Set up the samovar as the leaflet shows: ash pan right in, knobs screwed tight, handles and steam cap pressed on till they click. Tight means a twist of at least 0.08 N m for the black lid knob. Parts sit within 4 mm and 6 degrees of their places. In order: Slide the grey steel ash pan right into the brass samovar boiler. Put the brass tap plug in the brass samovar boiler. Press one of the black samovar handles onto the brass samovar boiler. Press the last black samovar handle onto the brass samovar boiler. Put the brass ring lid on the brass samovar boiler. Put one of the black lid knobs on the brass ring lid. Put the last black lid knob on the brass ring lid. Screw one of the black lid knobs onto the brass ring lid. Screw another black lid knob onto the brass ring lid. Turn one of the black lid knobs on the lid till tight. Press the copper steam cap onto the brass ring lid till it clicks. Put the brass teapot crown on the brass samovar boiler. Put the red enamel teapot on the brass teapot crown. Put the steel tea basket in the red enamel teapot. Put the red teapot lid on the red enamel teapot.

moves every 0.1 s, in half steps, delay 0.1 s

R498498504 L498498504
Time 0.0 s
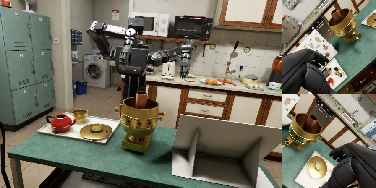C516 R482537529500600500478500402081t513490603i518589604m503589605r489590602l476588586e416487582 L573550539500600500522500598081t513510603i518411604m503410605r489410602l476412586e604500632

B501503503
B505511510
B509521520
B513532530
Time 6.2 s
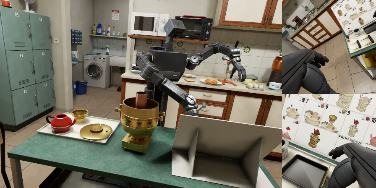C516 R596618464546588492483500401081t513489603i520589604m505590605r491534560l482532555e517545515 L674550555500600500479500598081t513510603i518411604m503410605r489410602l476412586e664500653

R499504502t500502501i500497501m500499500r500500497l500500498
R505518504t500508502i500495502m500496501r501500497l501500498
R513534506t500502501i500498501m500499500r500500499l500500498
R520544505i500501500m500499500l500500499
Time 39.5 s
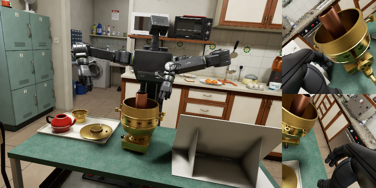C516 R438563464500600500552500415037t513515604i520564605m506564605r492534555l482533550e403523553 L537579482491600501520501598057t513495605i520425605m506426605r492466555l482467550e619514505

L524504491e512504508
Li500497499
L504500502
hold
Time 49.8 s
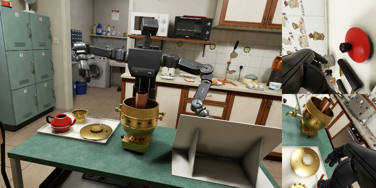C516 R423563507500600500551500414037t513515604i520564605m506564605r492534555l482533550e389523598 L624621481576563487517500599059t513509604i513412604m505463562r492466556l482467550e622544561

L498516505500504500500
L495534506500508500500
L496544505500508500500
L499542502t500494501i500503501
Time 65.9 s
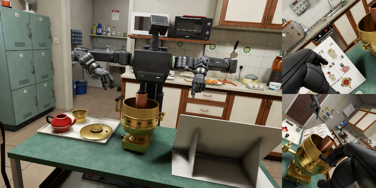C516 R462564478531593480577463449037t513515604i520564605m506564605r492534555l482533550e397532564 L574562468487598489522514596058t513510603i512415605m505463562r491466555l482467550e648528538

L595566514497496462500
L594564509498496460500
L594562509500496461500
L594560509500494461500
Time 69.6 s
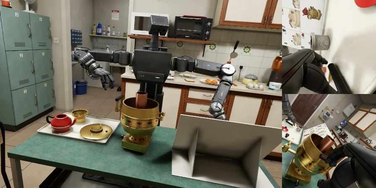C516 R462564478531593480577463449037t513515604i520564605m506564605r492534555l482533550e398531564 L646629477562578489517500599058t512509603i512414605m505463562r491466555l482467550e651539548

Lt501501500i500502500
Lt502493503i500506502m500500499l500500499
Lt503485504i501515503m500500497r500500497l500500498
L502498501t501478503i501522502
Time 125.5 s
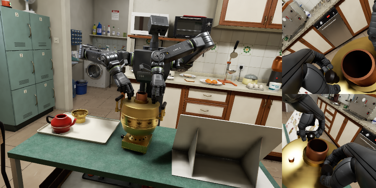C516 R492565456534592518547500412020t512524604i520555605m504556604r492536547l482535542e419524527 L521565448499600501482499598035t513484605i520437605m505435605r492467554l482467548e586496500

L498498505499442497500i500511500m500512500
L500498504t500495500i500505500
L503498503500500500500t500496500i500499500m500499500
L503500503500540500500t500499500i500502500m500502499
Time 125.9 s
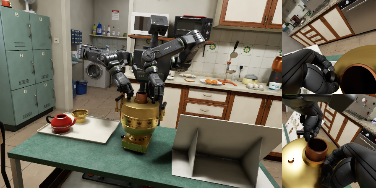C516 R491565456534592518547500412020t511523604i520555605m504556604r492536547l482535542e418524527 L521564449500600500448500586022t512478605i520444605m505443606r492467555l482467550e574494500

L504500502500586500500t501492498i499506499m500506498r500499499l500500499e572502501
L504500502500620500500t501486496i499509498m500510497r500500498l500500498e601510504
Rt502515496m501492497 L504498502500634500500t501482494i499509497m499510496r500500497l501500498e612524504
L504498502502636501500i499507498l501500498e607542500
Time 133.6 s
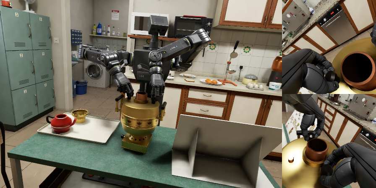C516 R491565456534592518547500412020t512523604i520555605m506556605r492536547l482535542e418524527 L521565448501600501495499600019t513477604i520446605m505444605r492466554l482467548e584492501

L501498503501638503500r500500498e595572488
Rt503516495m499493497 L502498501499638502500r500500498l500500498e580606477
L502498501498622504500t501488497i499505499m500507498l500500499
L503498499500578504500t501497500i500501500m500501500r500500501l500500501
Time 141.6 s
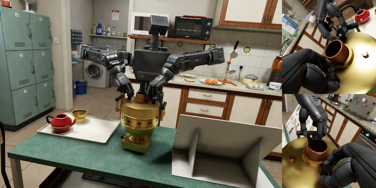C516 R492565456534592518547500412020t512523604i520555605m506556605r492536547l482535542e418524527 L521565449500600500586499551022t514479605i520446605m505443605r492466553l483467547e605511498

L499498502498368499500t500505500i500493500m500494500l500500501
L501496498498364499500t499505500i500493501m500494500r500500501e403438507
L501496498496364498500m501496500r500500502l500500501e390456501
Rt503515495 L502496501496364498500i500498500m501499500l500500502e381474497
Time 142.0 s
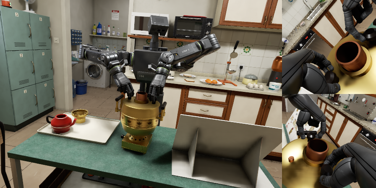C516 R492565456534592518547500412020t512523604i520555605m506556605r492536547l482535542e418524527 L521565449500600502528498596032t514483605i520439605m505437605r492466553l482467548e593496501

L501496503496372498500t499495500i500504500m500504500r500500502l500500502e383492496
L500498504496408498500t499494500i500506500m500509500
L498500504499450497500m500511500
L501500503499484497500t500495500i500506500m500506500
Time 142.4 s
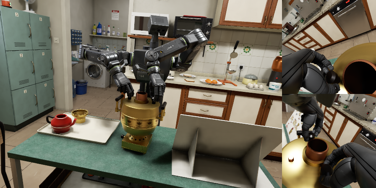C516 R491565456534592518547500412020t514523604i520555605m506556605r492536547l482535542e419524527 L521564448499600500455500589028t513481605i520441606m505439606r492466555l482467550e575493501

L501500503501506498500t500495500i500506500m500500499
L501500503500548500500t501497499i500502499m500504498
L501500503502592501500t501491497i499504498m500507497r500500498l500500499e579502500
L503500503502624501500t501488496i499505498m500510497l500500498e607510502
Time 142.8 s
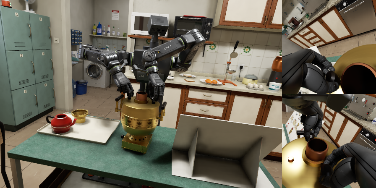C516 R491565456534592518547500412020t513523604i520555605m506556605r492536547l482535542e418524527 L521564448500600500452500588022t512478605i520445606m505442606r492466556l482467550e575493501

L505498504502634501500t501486496i499506498r500500497e614526501
L503498503499636502500t501485496i499507498m499510497l501500498e608544498
L501498503499636502500t501483495r500500498l501500498e595564492
L501498503500634504500i499507498r500500498e575584483
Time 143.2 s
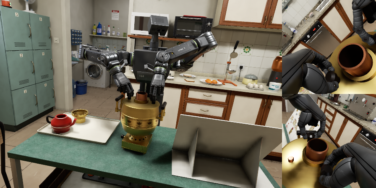C516 R491565456534592518547500412020t513523604i520555605m506556605r492536547l482535542e418524528 L521565449501600501531498595020t513477604i520446605m505444605r492466553l482467548e593496501

L500498500500626504500r500500498l500500498e553598475
L500498500500590504500r500500498l500500498e527578479
L500498500498548504500e508546486
Lm501509497r500500498l500500498e501518494
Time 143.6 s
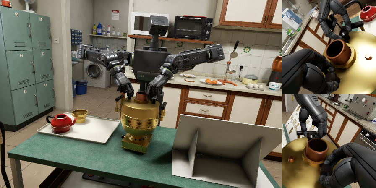C516 R491565456534593518547500412020t513523604i520555605m506556604r492536547l482535542e418524528 L521565448501600500587499549019t513477604i520446605m504444605r492467550l483467545e604510498

Rt501516495
hold
Lt500486496i499505499m500508497r500499499l500499500
Lt500495499i500502500m500503499r500499500
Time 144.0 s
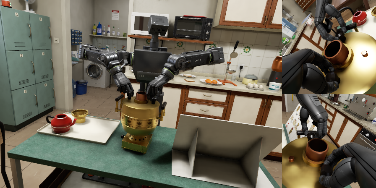C516 R491565456534592518547500412020t513523604i520555605m506556604r492536547l482535542e418524527 L521565448500600500591500542019t513477604i520446605m505444605r492467549l482467544e605512498

L498500504500492500500t500501500i500499500m499500500r500500501l500500501
L498500504501458498500t500501500m500499500l500501500
L500500504501416498500t500501500i500498500m500498500e468424518
L500500504500384500500t501501500i500497500m500497500
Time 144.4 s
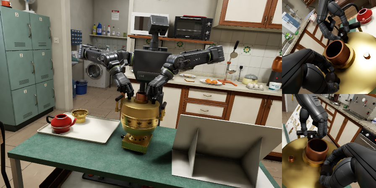C516 R491565456534592518547500412020t513523604i520555605m506556604r492536547l482535542e418524527 L521565448501600501584499554023t512480605i520446605m505443606r492466549l482467544e604510498

L503498503498370499500t500504500i500494500m500494500l500500501e433428512
L504496502497366501500t500505500i500493500m500494499r500500502l500500502
L503496499496364498500m501495499l500501503
L503496499496364498500m501498500r499499504l500499503e381472497
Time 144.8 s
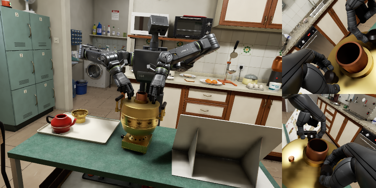C516 R492565456534592518547500412020t513523604i520555605m506556605r492536547l482535542e418524527 L521565449500600502523498597033t512483605i520439605m505437605r492467550l482467545e594497501

L500498500497366497500t500496500i500501500m500501500r499500505l500500504e370480501
L501498503496400498500t500494500i500507500m500508500
L500496504496442498500i500510500m500512500r500500502
L503496503t500495500i500504500
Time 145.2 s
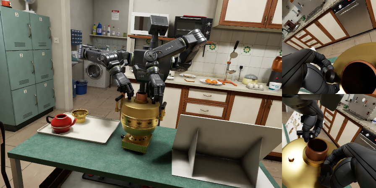C516 R491565456534592518547500412020t513523604i520555605m506556605r492536547l482535542e419524527 L521565448499600500453499588027t512480605i520441605m505440605r491467555l482467549e576493501

L505498502499498497500t500496500i500498500m500499500
L504498502501536498500t500499500i500501500m500502499
L502498501500576500500t501493498i499505499m500506498r500500499e563500502
L502498501502608501500t501487496i499509498m499511497r500500497l501500498e593504502
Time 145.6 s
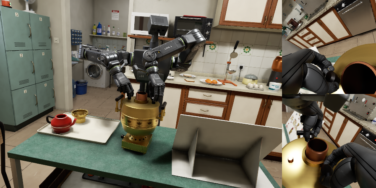C516 R491565456534592518547500412020t513523604i520555605m506556605r492536547l482535542e418524527 L521565448501600500459500591023t513478605i520443605m505442606r492466555l482467550e574493501

L503498503499620502500t501483494i499509497m499511496e602516502
L502498505499624502500e601532499
L502498505499624502500t500483494m500510496r500500498l501500498e594546496
L503498503501624503500t500483495i499507499r500500498
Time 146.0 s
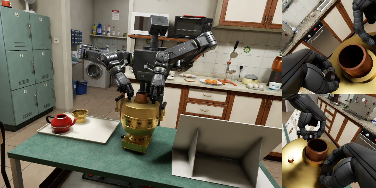C516 R491565456534592518547500412020t513523604i520555605m506556605r492536547l482535542e418524527 L521565449501600500520499598018t514477604i520447604m504444605r492466553l483467548e591495501

L502496501501620503500t499484495r500500498l500500498
L502496501498588504500
L502498501498548504500t499483495r500500498l500500498
hold
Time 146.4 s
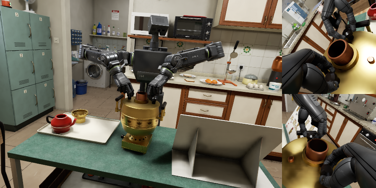C516 R492565456534592518547500412020t513523604i520555605m506556605r492536547l482535542e418524527 L521565449501600500580499559018t513477604i520448605m504445605r492466551l482467546e603506499

Lt499487496i499503498m501508497r500500498l500499498
Rt500515496m499493497 Lt499488497i499503499r500499498
Lt499489497m500507498
Lt500495499i500502500m500503499r500500501
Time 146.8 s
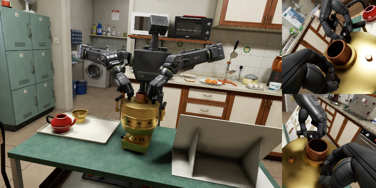C516 R492565456534592518547500412020t513523604i520555605m505556604r492536547l482535542e418524527 L521565449500600500582500557019t513477604i520447605m505444606r492466548l482466543e604508499

L501498503500496500500t500500499i500501500m499500500l500501501
L501498503501468498500t500501500i500499500m500499500
L501500503501428498500t500501500i500498500m500499500e461440513
L501500503500396500500t500502500i500498500m500498500e438424516
L501498503498382499500t500504500i500496500m500497499e425436510
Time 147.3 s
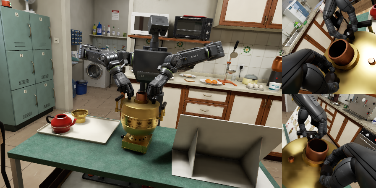C516 R492565456534592518547500412020t513523604i520555605m505556604r492536547l482535542e418524527 L521565449501600501571499570023t513479604i521446605m505442606r492466549l482467544e602504500

L502496501498380499500t500505500i499492500m500494499r500500502l500500501e421466495
L500498500496378498500i499491500m500494499l500499503
L500498500496378498500i499494500m500497500r500499504e396484493
L499500502496380498500t500498500i500501500m500501500r500500505l500500505e385488497
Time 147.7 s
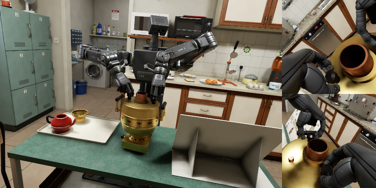C516 R492565456534592518547500412020t512523604i520555605m505556604r492536547l482535542e419524527 L521565449500600501508499600034t513483604i520438605m505436605r492466551l482467546e589495501

L498498504499406497500t500494500i500509500m500508500e408496500
L498498504499444497500t500492500i500512500m500512500e442502498
Lt500496500i500506500
L503500503500498500500t500497501i500500499m501500500
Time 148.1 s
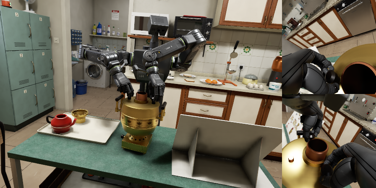C516 R491565456534592518547500412020t513523604i520555605m505556604r492536547l482535542e419524527 L521565448500600500453500588027t513480604i520441606m505440605r492466555l482467550e574493500

L503500503500536500500t500495499i499504499m500503499l500500499
L503498503500580500500t501486496i499509498m500507497r500500498l501500498
L504498502500616500500t502479492i498514496m499512495e599508503
L505498502502630501500t502478492m500512495r500500497l501500498e610520503
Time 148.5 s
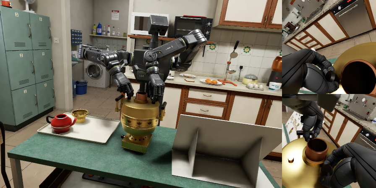C516 R491565456534592518547500412020t512523604i520555605m505556604r492536547l482535542e418524527 L521565448500600500466500594020t513477605i520445605m505443606r492466555l482467550e578493500

L505496502500604500500t502477492i498512496m500513495l501500498
L504496502499560502500r500500498
Lt499477491r500500498l500500498
Lr500500498l500500498
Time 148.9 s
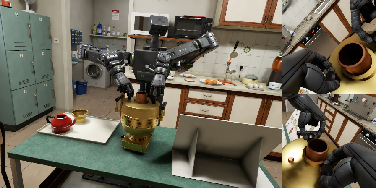C516 R492565456534592518547500412020t512523604i520555605m505556604r492536547l482535542e418524527 L521565448501600500528500596018t516477604i520446605m505445605r492466552l483467547e593496501

hold
Lt497478491r500500498l500500498
L501498503500522500500
L501498503500556500500
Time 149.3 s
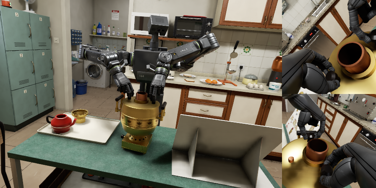C516 R491565456534592518547500412020t512523604i520555605m505556604r492536547l482535542e418524527 L521565448500600500530500595018t516476604i520446605m505445605r492467550l483467545e594496501

L501498503500586500500t496478491r499499498l500499499
L503496503500598500500
L501496503499582502500e535554490
L501496503t494478492m500511496r500499499l500499499
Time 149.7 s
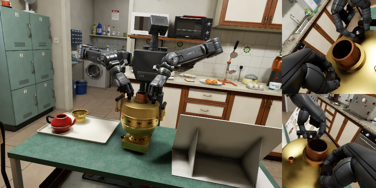C516 R491565456534592518547500412020t512523604i520555605m505556604r492536547l482535542e418524527 L521565449501600500560499580018t516476604i520446605m505445605r492466548l482467544e601503500

L499496502499520502500
hold
hold
Lt496480493i499509497m500512495r500499500l500499500
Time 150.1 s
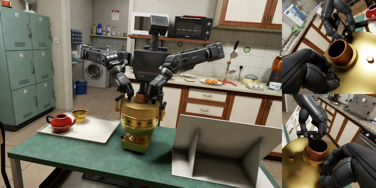C516 R492565456534592518547500412020t513523604i520555605m505556604r492536547l482535542e418524527 L521565448500600500580500560017t516476604i520448605m504445606r492465547l482465543e604507499

L503498503500498500500t496490497i500504499m500506498
L500498504500490500500t500501500i499500500m501500500r500501500l500501500
L500498504501458498500i499499500m500499500r500501500l500501500
L500498504501422498500t500502500i499498500m500499500
L500498504500396500500t500502500i500498500m500499500
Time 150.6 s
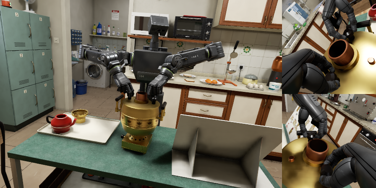C516 R492565456534592518547500412020t513523604i520555605m505556604r492536547l482535542e418524527 L521565448500600500575500566020t516477604i520447605m504443606r492465547l482466543e603505500

L501498503497392501500t497498500i501500500m501502499r500501508l501502507e426442509
L501498503497422501500t497496499i500503499m501504498
L501498503498458499500t498487497i499507498m500509497r500500505l501501504
Lt501479493i498511496m500512495r500499499l500499499
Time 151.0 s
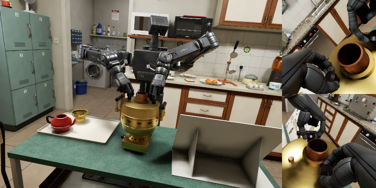C516 R491565456534592518547500412020t512523604i520555605m505556604r492536547l482535542e419524527 L521565449500600500526500597021t514477604i520445605m505442606r492467553l482468548e592495501

L502500501500498500500t503477492i498511497m500513495l501500498
L502498501500502500500r500500498l500500498
L502498501500510500500r500500498l500500498
L502500501500546500500r500500498
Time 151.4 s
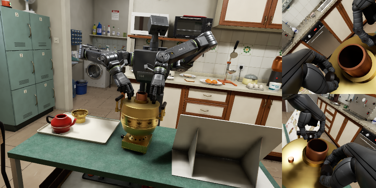C516 R492565456534592518547500412020t512523604i520555605m505556604r492536547l482535542e419524527 L521565449500600500520500598018t513476604i520447605m506443605r492466552l483467547e591494501

L501500503500588500500r500500498l500499498
L503500503500618500500
L504500502499622502500r500500498l500499498
L504498500498588504500t497480492e536566483
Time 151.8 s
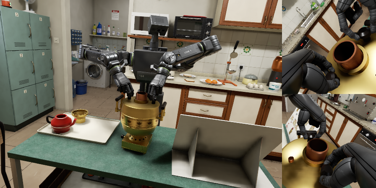C516 R491565456534592518547500412020t512523604i520555605m505556604r492536547l482535542e418524527 L521565449501600501558499581016t518474604i520447605m505444605r492466550l482466545e599500500

L503498499498546504500t496482493m499512495r500499498l500499499
Lt493484493
hold
Ri498492497m501493498
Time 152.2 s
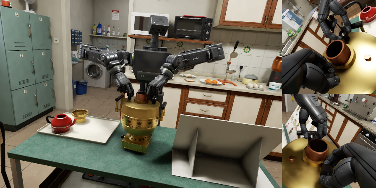C516 R492565456534592518547500412020t513523604i520555605m505556604r492536547l482535542e418524527 L521565449500600500585500553012t521471603i519449605m505444605r492465548l482466543e604508499

Rt500511497i499494498m501495499 Lt496489496i499506498m501509497r499499499
R501498503499498502500t500504499i500498499m500498499 L502498501500498500500t498496499i500502499m500503499r500499500
R500498504499496502500t500499500i500501500m499500500 Lt500501500i500499500m500499500r500501500
R503498503494494508500t500499500i500501500m499501500 L504498502500498500500i500499500r500501500
